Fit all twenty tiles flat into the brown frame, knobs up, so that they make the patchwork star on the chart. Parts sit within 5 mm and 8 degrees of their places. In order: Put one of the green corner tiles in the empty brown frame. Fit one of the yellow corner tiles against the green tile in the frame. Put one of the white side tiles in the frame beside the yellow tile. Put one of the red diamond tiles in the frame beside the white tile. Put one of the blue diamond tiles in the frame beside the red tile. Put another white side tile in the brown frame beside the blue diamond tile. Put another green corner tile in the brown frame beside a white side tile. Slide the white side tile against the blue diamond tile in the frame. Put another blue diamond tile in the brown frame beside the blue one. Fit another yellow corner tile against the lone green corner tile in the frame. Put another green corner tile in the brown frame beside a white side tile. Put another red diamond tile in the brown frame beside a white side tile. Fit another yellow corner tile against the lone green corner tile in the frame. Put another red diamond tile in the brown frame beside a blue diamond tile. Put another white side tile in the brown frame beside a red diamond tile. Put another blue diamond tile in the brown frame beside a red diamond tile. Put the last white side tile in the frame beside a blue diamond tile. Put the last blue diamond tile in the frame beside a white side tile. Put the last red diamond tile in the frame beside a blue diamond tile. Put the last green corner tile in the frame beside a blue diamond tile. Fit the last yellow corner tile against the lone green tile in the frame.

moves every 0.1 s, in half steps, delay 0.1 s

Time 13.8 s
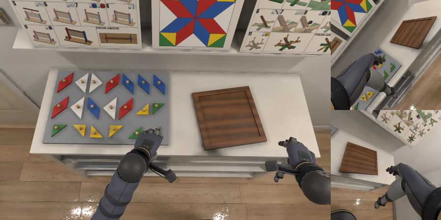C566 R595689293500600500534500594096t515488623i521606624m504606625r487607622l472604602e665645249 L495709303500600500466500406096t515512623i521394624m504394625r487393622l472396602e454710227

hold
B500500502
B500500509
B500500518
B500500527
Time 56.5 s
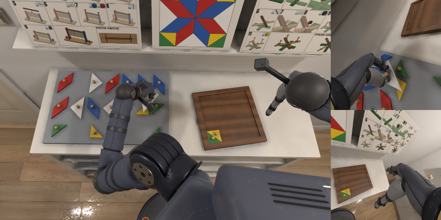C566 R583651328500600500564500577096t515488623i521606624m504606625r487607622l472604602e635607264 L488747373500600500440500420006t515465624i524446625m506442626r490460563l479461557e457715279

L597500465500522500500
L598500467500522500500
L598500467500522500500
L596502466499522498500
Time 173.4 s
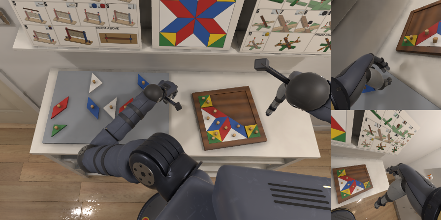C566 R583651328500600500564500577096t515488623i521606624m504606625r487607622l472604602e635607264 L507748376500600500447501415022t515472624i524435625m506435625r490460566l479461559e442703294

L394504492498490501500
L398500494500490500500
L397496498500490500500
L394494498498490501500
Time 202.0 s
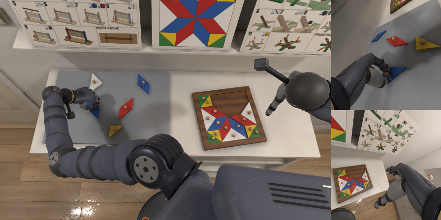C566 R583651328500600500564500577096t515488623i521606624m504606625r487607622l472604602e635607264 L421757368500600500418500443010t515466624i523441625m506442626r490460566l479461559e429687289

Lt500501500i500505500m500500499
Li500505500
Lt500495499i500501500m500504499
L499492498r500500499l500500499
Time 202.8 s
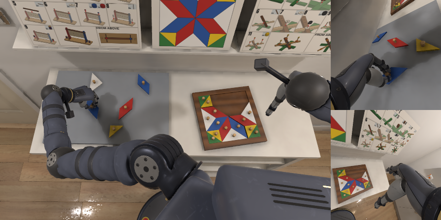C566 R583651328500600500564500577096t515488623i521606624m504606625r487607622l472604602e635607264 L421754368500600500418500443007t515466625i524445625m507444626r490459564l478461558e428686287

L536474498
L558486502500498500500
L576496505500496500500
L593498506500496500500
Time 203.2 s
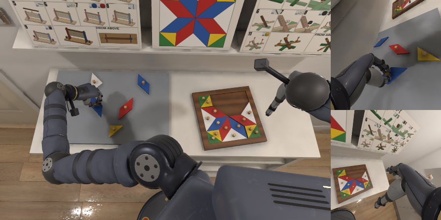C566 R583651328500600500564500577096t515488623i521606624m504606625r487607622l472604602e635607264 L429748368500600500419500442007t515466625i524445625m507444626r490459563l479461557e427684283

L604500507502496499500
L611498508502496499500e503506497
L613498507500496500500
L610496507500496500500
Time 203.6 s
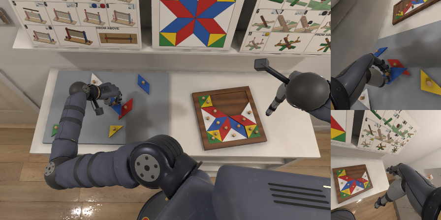C566 R583651328500600500564500577096t515488623i521606624m504606625r487607622l472604602e635607264 L451748370500600500421500439007t515466625i524445625m507444626r490459563l479461557e428686280

L607496507500496497500
L607498504500496497500
L608500501500496500500
L606500502500496500500
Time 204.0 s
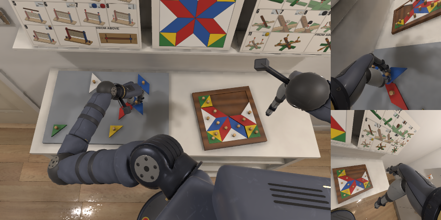C566 R583651328500600500564500577096t515488623i521606624m504606625r487607622l472604602e635607264 L475748371500600500422500437007t515466625i524445625m507444626r490459563l479461557e429688284

L604500507502496499500
L604498509502496499500
L606498508500496500500
L606498505500496500500
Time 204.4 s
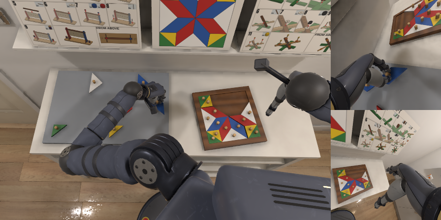C566 R583651328500600500564500577096t515488623i521606624m504606625r487607622l472604602e635607264 L499748372500600500424500435007t515466625i524445625m507444626r490459563l479461557e435694293

L607498504502496499500e561550539
L609498503500496497500e571554536
L609498503499496498500
L605500501500496500500
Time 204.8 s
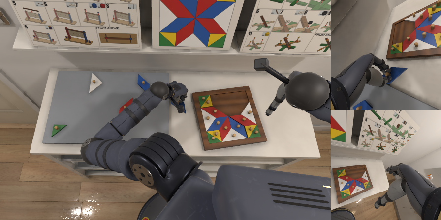C566 R583651328500600500564500577096t515488623i521606624m504606625r487607622l472604602e635607264 L523748373500600500427500432007t515466625i524445625m507444626r490459563l479461557e448705302

L605502498502496499500
L606502500502496499500
L605500504500496500500
L596498506500496500500
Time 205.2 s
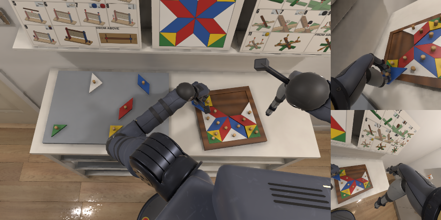C566 R583651328500600500564500577096t515488623i521606624m504606625r487607622l472604602e635607264 L547748374500600500429500430007t515466625i524445625m507444626r490459563l479461557e466714310

L586500507502496499500
L572502506
L555502502500498500500
L533506501
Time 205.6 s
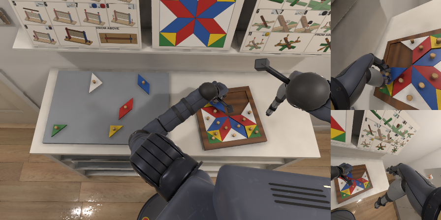C566 R584651328500600500564500577096t515488623i521606624m504606625r487607622l472604602e635607264 L566749375500600500431500428007t515466625i524445625m507444626r490459563l479461557e484718314

L517512501
L506516500
L500518497
L497518497
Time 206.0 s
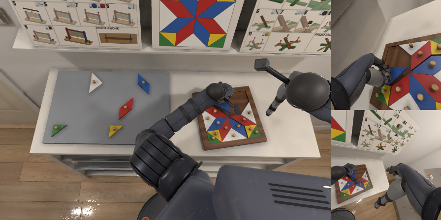C566 R584651328500600500564500577096t515488623i521606624m504606625r487607622l472604602e635607264 L571751375500600500431500427007t515466625i524445625m507444626r490459563l479461557e489718315

L499514498
L500508500
L503504500
Lt501496499m499504498
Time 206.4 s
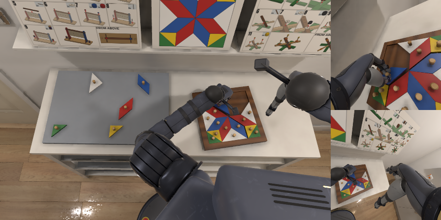C566 R583651328500600500564500577096t515488623i521606624m504606625r487607622l472604602e635607264 L571754375500600500431500428007t515466625i524445625m507444626r490459563l479461557e489719314

L500500500
hold
L500500500
hold
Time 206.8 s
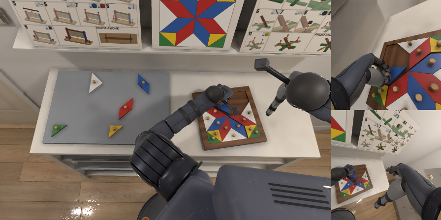C566 R584651328500600500564500577096t515488623i521606624m504606625r487607622l472604602e635607264 L571754375500600500431500428007t516466625i524445625m506445625r490459563l479461557e489719314

hold
L501500502500506500500
L503502503500510500500
L501504502
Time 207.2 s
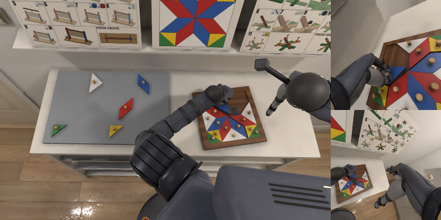C566 R584651328500600500564500577096t515488623i521606624m504606625r487607622l472604602e635607264 L572755375500600500429500430007t516466625i524445625m506445625r490459563l479461557e489719314

L502508499
L500510497
L499510498t499496499m500503499
L496506501500502500500
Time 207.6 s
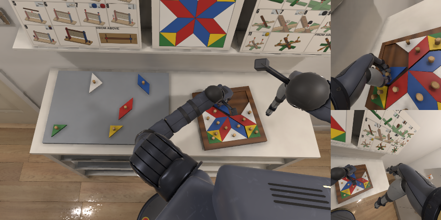C566 R584651328500600500564500577096t515488623i521606624m504606625r487607622l472604602e635607264 L572756375500600500428500431007t516466625i524445625m506445625r490459563l479461557e488719314

L494502502500506500500
L490502504502506499500
L489502502500504500500
L493500501500504500500
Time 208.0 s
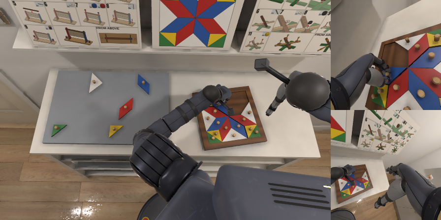C566 R584651328500600500564500577096t515488623i521606624m504606625r487607622l472604602e635607264 L570757376500600500426500433006t516466625i524445625m506445626r490459563l479461557e487718315

L498500501t499497499m500502499
Lt500499500m500501500
L503502500t500501500i500499500m500499500
Lt500502500i500498500m500497500
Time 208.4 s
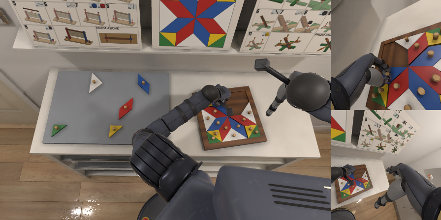C566 R584651328500600500564500577096t515488623i521606624m504606625r487607622l472604602e635607264 L570757376500600500425500434007t516467625i524444625m506445626r490459563l479461557e486718315

Lt500503500i500496500m500496500
Lt500504500i500495500m500495500
Lt500505500i500493500m500492500r500500502l500500501
Lt500502500l500500502
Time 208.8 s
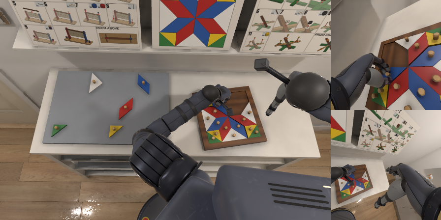C566 R583651328500600500564500577096t515488623i521606624m504606625r487607622l472604602e635607264 L570758376500600500425500434016t516470625i524440625m506440626r490459563l479461557e486718315

hold
Lr500501501
L499492498r500501501l500500501
L499484498
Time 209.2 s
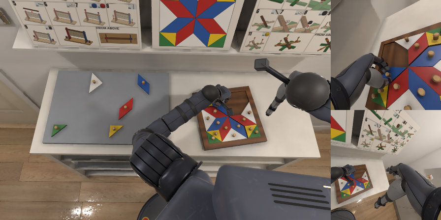C566 R583651328500600500564500577096t515488623i521606624m504606625r487607622l472604602e635607264 L570758376500600500425500434022t516472625i524435625m506434626r491459565l479461559e486718315

L496478501500498500500
L491474502
L477472507500496500500
L458474510500492500500
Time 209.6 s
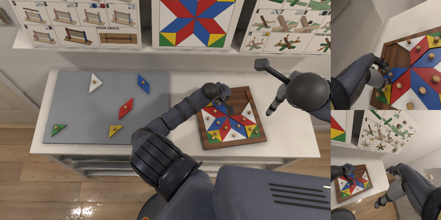C566 R584651328500600500564500577096t515488623i521606624m504606625r487607622l472604602e635607264 L568752376500600500426500433022t516472625i524435625m506434626r491460566l479461559e485717316

L436478511500486500500
L417482512498482501500
L404490515498482501500
L398496518500480500500
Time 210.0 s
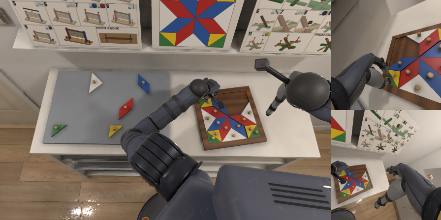C566 R584651328500600500564500577096t515488623i521606624m504606625r487607622l472604602e635607264 L553748379500600500434500425022t516472625i524435625m506434626r491460566l479461559e476716314

L394496522500480500500e438486469
L392496523500480500500
L392500520500480500500
L393504517500478503500
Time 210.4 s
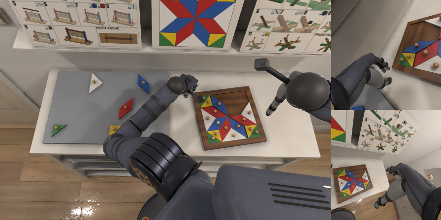C566 R583651328500600500564500577096t515488623i521606624m504606625r487607622l472604602e635607264 L529747384501600500446500416022t516472625i524435625m506434626r491460566l479461559e461712308

L391504516500478503500
L391502516500480500500
L393500514500480500500
L393500514501480502500
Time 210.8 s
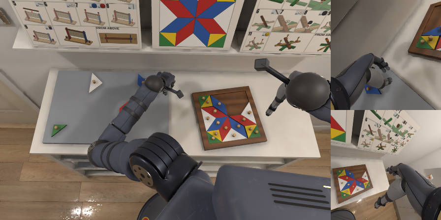C566 R583651328500600500564500577096t515488623i521606624m504606625r487607622l472604602e635607264 L505748387501600500460500408022t516472625i524435625m506434626r491460566l479461559e450708301

L393500517500480503500
L394500519498478501500
L392500520500478500500
L392500520500480500500
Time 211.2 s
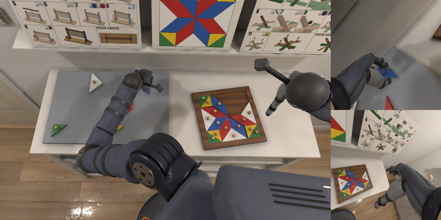C566 R583651328500600500564500577096t515488623i521606624m504606625r487607622l472604602e635607264 L481748391500600500476500403022t516472625i524435625m506434626r491460566l479461559e444704295

L394500522500480500500
L394500522501478502500
L392500520501478502500
L391500519500480503500
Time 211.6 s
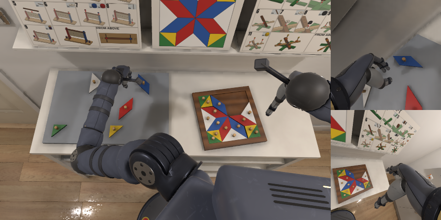C566 R583651328500600500564500577096t515488623i521606624m504606625r487607622l472604602e635607264 L457748396501600500492500400022t516472625i524435625m506434626r491460566l479461559e440700294

L390500520498480501500
L392502520500480500500
L404508518501480502500
L416512513501482502500
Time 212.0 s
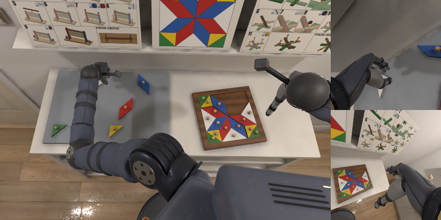C566 R583651328500600500564500577096t515488623i521606624m504606625r487607622l472604602e635607264 L433748401501600500507500400022t516472625i524435625m506434626r491460566l479461559e437697297

L434512510501486502500
L454510508501490502500
L473508503
L487508501498498501500
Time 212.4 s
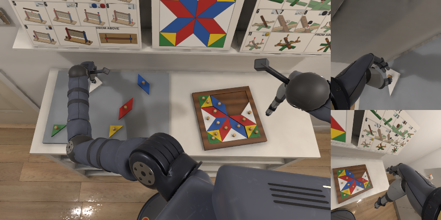C566 R583651328500600500564500577096t515488623i521606624m504606625r487607622l472604602e635607264 L419751403501600500517500401022t516472625i524435625m506434626r491460566l479461559e437695301

L496506498498498501500
hold
hold
L502498499
hold
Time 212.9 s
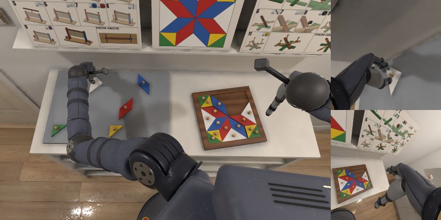C566 R583651328500600500564500577096t515488623i521606624m504606625r487607622l472604602e635607264 L418752403500600500517500402022t516472625i524435625m506434626r491460566l479461559e437695301

hold
hold
L500512500
L500524500t499494499i500503500m500505499
L500524500t499493499i500504500
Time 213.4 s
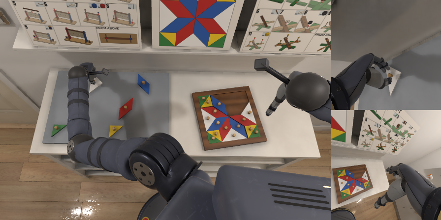C566 R583651328500600500564500577096t515488623i521606624m504606625r487607622l472604602e635607264 L418754403500600499517499402022t516472625i524435625m506434626r491460566l479461559e437695301

L501520502i500504500m500505500
L502512499t500496500i500504500m500504500
Lt500497500i500504500m500504500
Lt500497500i500505500m500505500
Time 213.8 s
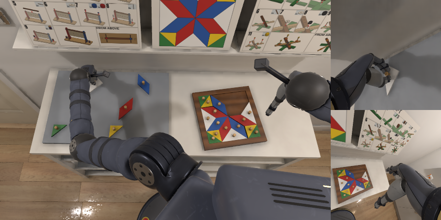C566 R583651328500600500564500577096t515488623i521606624m504606625r487607622l472604602e635607264 L418757403500600499517499402009t515465624i524440625m506441625r491460566l479461559e439696302

Lt500501500i500505500m500499500
Li500505500m500499500
Li499505500
L500498500t500496499i499501499m500503499
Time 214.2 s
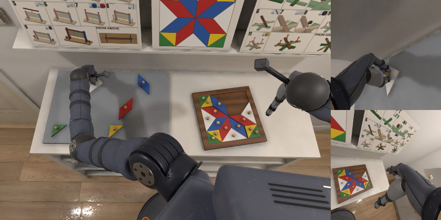C566 R583651328500600500564500577096t515488623i521606624m504606625r487607622l472604602e635607264 L418757403500600500517500402008t515466625i524446626m506441626r491460566l479461559e439697302

L501492502r499500499l500500499
L501482502r499499498l500500498
L502472499
L505466496500502500500i500501500r500500498l500500498
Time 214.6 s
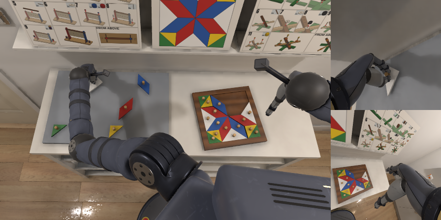C566 R583651328500600500564500577096t515488623i521606624m504606625r487607622l472604602e635607264 L419755403500600500517500402006t515465624i524446625m506441625r490459564l479461558e438696302

L519468497500506500500
L537476497500510500500
L561486494500514500500
L584494490500518500500
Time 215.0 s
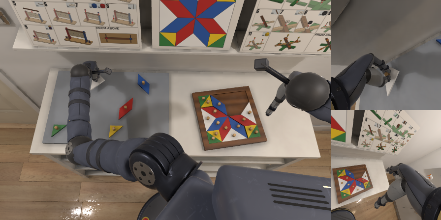C566 R583651328500600500564500577096t515488623i521606624m504606625r487607622l472604602e635607264 L423749402500600500513500401006t515465624i524446625m506441625r490460563l478461557e437695300

L597496486500524500500
L603498484499526498500
L604500485499526498500
L604500488502528499500
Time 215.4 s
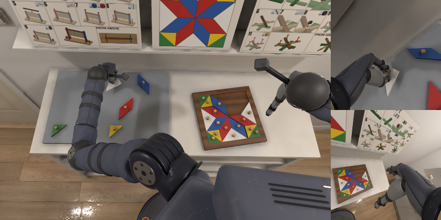C566 R583651328500600500564500577096t515488623i521606624m504606625r487607622l472604602e635607264 L446748399499600500494500400006t515465624i524446625m506441625r490460563l478461557e438698296

L604500488502528499500
L606498490499526498500
L607498491499526498500
L606498490500528500500
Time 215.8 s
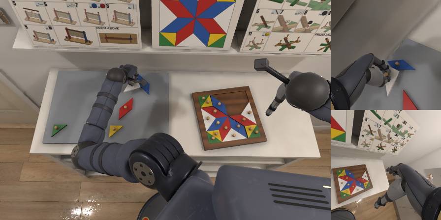C566 R583651328500600500564500577096t515488623i521606624m504606625r487607622l472604602e635607264 L470748397500600500473500404006t515465624i524446625m506441625r490460563l478461557e440700297

L604500491500528500500
L604502491500526497500
L604500491500526497500
L606500490500526500500
